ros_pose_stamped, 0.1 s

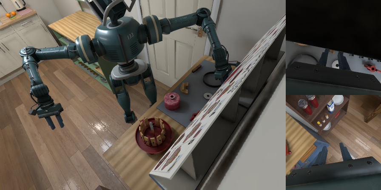R 407 -469 1060, 49 -6 -87, -13 -99 0, 40. L 422 542 956, 36 21 -91, 51 -86 0, 30. Base. Camera 924 -15 1701, -64 5 -76, 26 95 -16
right_pose: {position: {x: 0.4073, y: -0.4693, z: 1.0595}, orientation: {x: 0.964, y: -0.063, z: 0.258, w: 0.015}}
right_gripper: {position: 0.0401}
left_pose: {position: {x: 0.4222, y: 0.5416, z: 0.9555}, orientation: {x: -0.943, y: -0.256, z: -0.208, w: 0.054}}
left_gripper: {position: 0.0300}
base: {forward: 0.0000, left: 0.0000, turn_left: 0.000}

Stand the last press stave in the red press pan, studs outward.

right_pose: {position: {x: 0.4073, y: -0.4692, z: 1.0595}, orientation: {x: 0.964, y: -0.063, z: 0.257, w: 0.015}}
left_pose: {position: {x: 0.4301, y: 0.5458, z: 0.9355}, orientation: {x: -0.942, y: -0.255, z: -0.209, w: 0.056}}
base: {forward: -0.0001, left: 0.0002, turn_left: 0.000}
